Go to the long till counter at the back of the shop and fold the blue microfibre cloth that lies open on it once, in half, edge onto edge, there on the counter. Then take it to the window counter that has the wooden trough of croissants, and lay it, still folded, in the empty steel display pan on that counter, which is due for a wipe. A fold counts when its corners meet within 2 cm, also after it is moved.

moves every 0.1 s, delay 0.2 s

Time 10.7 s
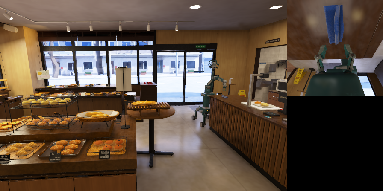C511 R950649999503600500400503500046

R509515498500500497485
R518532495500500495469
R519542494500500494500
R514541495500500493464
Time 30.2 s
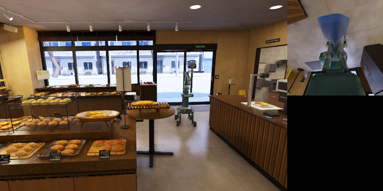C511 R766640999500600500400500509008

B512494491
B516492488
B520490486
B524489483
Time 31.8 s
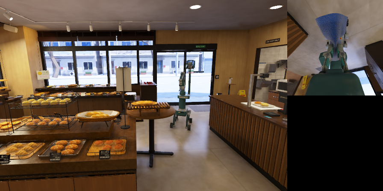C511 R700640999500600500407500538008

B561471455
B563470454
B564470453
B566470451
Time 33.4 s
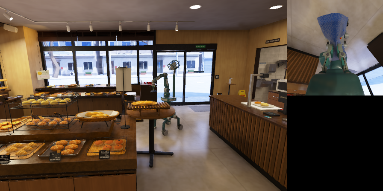C511 R548640999500600500442500582008

B560472456
B558473458
B556474459
B553476461
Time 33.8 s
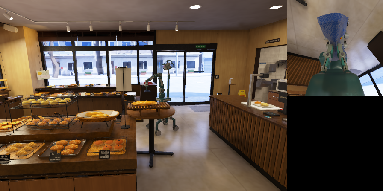C511 R511640999500600500454500589008

B550478463
B548479465
B545480467
B541481469
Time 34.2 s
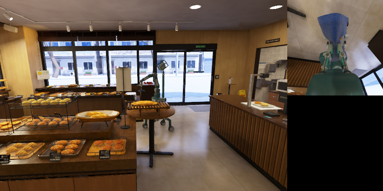C511 R477640999500600500466500594008

B538482472
B536484474
B532486477
B528488479
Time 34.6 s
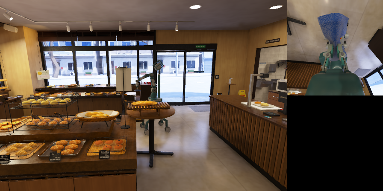C511 R458640999500600500474500596008

B524490482
B521491485
B517493488
B513494491
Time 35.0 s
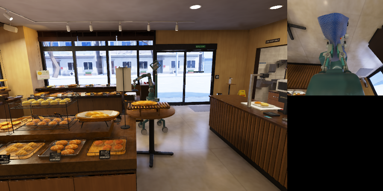C511 R443640999500600500480500598008

B509496493
B505498496
hold
B502500500
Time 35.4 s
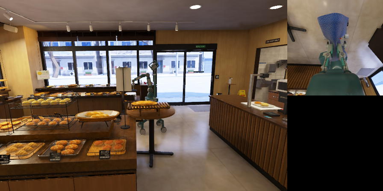C511 R437640999500600500482500598008

B506500500
B510499500
B514498500
B517497500
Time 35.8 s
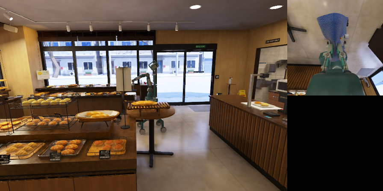C511 R436640999500600500482500598008

B520497499
B523497499
B526497499
B529497499
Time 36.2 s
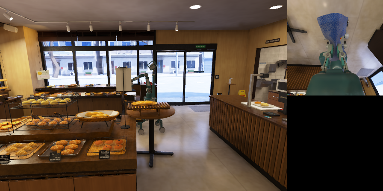C511 R428640999500600500483500598008

B532497498
B536496498
B539495498
B541495499
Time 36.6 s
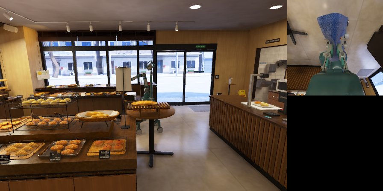C511 R415640999500600500483500599008

B544495499
B547495498
B550494498
B552494498
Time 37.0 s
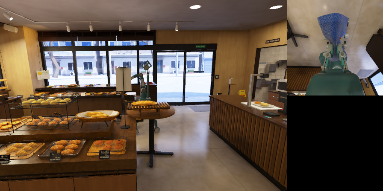C511 R396640999500600500483500599008

B554493498
B557493497
B559493497
B561493497
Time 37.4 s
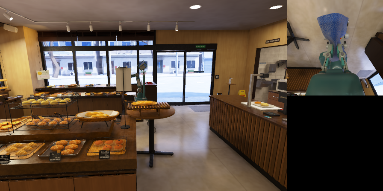C511 R372640999500600500484500599008

B563493498
B565492498
B567492497
B569492497
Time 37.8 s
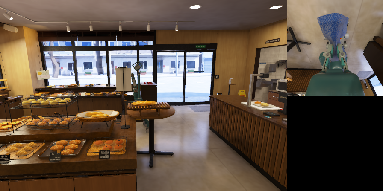C511 R345640999500600500485500599008

B569492497
B571491497
B572491497
B573491497
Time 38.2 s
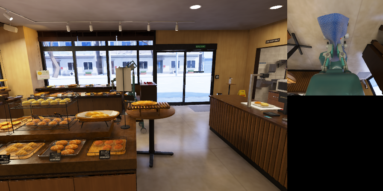C511 R314640999500600500486500599008

B574491497
B575491497
B575491497
B575491497
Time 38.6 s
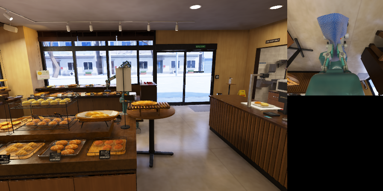C511 R281640999500600500487500599008

B575491497
B575491497
B575491497
B575491497
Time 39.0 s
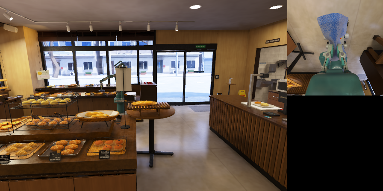C511 R248640999500600500488500599008

B575491497
B574491497
B574491497
B573492497
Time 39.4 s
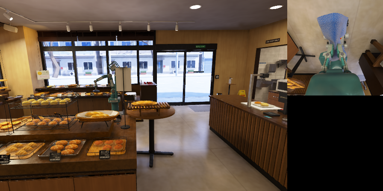C511 R215640999500600500488500599008

B572492497
B570492497
B569491497
B567492497
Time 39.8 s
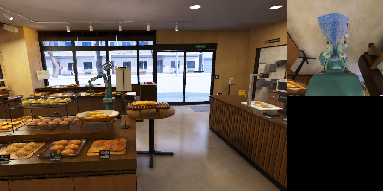C511 R182640999500600500489500599008

B566492497
B564492497
B563493498
B561493498
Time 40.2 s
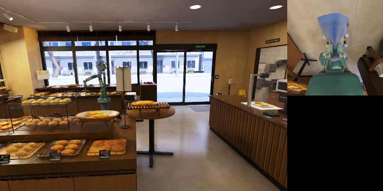C511 R153640999500600500490500600008

B559493497
B556493497
B553494498
B551494498
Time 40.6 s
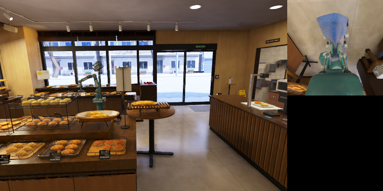C511 R126640999500600500491500600008

B549494498
B546494498
B543495498
B540495499
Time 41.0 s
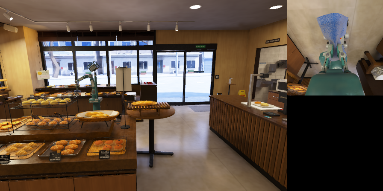C511 R103640999500600500492500600008

B537496499
B534496499
B532496498
B529497498
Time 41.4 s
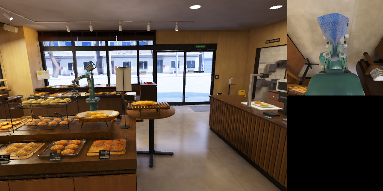C511 R086640999500600500492500600008

B525497499
B521497500
B518498499
B516499499
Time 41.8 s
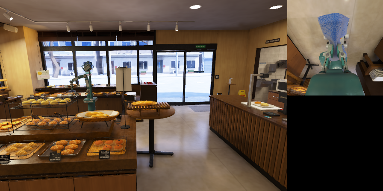C511 R074640999500600500492500600008

B512499500
B508499500
B505499500
hold
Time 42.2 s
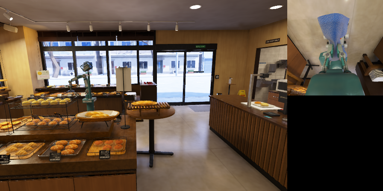C511 R068640999500600500493500600008

B502499500
B505498500
B509497500
B512496500
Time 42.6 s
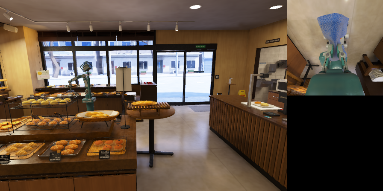C511 R066640999500600500493500600008

B515495500
B518494500
B522493499
B525492499
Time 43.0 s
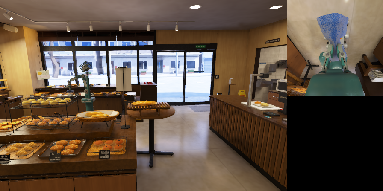C511 R061640999500600500493500600008

B528491500
B530490500
B533489500
B537488500
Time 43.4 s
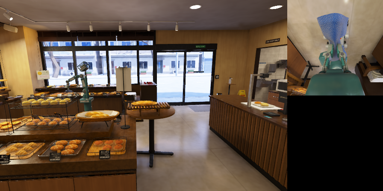C511 R049640999500600500493500600008

B540487500
B542486500
B545485500
B548484500
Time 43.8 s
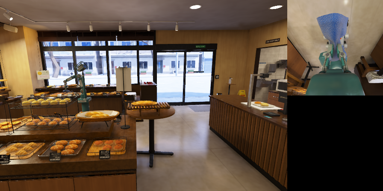C511 R032640999500600500493500600008

B550483499
B552483499
B555482500
B557481500
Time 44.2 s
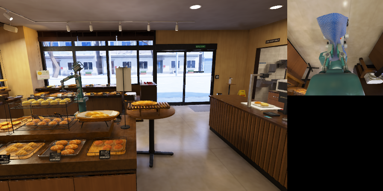C511 R008640999500600500493500600008

B558481500
B561480500
B563479499
B563479499
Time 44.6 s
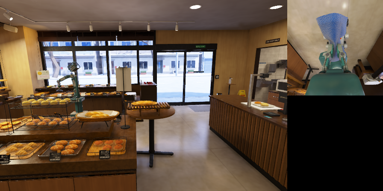C511 R000640999500600500493500600008

B565479500
B567478500
B568477500
B569477499
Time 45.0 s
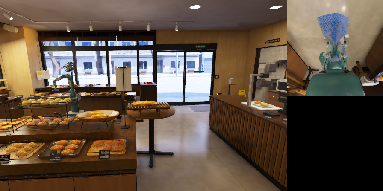C511 R000640999500600500493500600008

B570477499
B571477500
B571476500
B571476500
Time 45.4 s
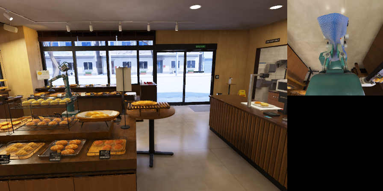C511 R000640999500600500493500600008

B571476499
B573476499
B572477500
B571477500
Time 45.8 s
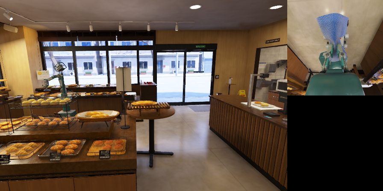C511 R000640999500600500493500600008

B571476500
B572476499
B571476499
B570477500
